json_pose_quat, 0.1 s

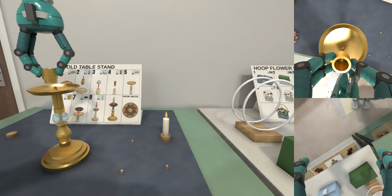R 424 -302 313, 0 0 -100, 0 100 0, 126, tips 0 -75 146, 12 74 147, -12 74 147. L 363 438 269, 0 0 -100, 66 -75 0, 24, tips 0 20 144, 12 -21 146, -12 -21 146. Base. Camera 188 49 294, 82 50 -26, 52 -85 0
{"right": {"position": [0.424, -0.302, 0.313], "rotation": [0.001, 0.000, 1.000, 0.001], "gripper": 0.126, "thumb": [0.000, -0.075, 0.146], "index": [0.012, 0.074, 0.147], "middle": [-0.012, 0.074, 0.147]}, "left": {"position": [0.363, 0.438, 0.269], "rotation": [0.001, -0.935, -0.355, -0.001], "gripper": 0.024, "thumb": [0.000, 0.020, 0.144], "index": [0.012, -0.021, 0.146], "middle": [-0.012, -0.021, 0.146]}, "base": [0.000, 0.000, 0.000]}

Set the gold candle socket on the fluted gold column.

{"left": {"position": [0.366, 0.439, 0.268], "gripper": 0.009, "thumb": [0.000, 0.001, 0.136], "index": [0.012, -0.005, 0.141], "middle": [-0.012, -0.006, 0.141]}}
